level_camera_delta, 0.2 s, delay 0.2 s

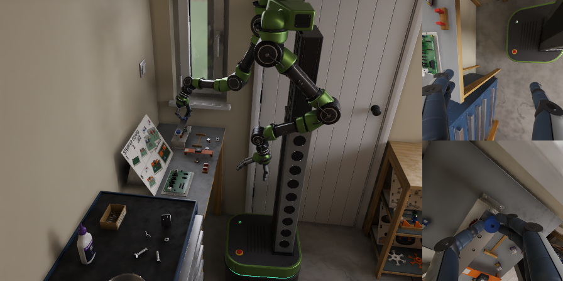R -172 1163 2209, 6 100 3, 85 -7 53, 18, tips 0 -21 145, 12 13 146, -12 15 146. L 217 1156 1578, -37 92 14, 91 39 -16, 126, tips 0 75 145, 12 -74 147, -12 -74 147. Base. Camera 2083, 0 52 85, 100 0 0

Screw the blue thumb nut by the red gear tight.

R499499498501587503486t500510496i500493498m500493498 L500500500500500500500 B500500500
